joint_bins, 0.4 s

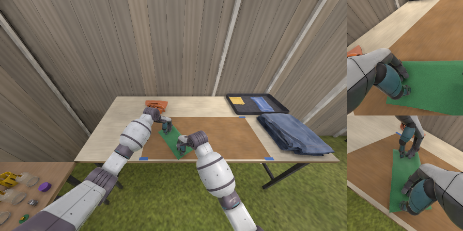R joints 15 12 -21 111 16 -82 20, 554 -49 826, -16 16 -97, 97 18 -13, 22, tips 21 37 153, 30 79 155, 6 79 155. L joints 41 15 -30 79 39 -73 0, 732 47 826, -21 -10 -97, -86 49 14, 22, tips 21 -37 153, 30 -79 155, 6 -79 155. Torso joints 563. Base. Head 0 42. Camera 117 0 1551, 74 0 -67, 0 -100 0

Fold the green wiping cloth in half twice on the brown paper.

130 131 113 130 123 128 144 50 128 128 128 128 128 128 128 129 128 136 122 123 116 133 129 114 51 128 128 128 128 128 128 128 128 128 128 128 128 128 128 128
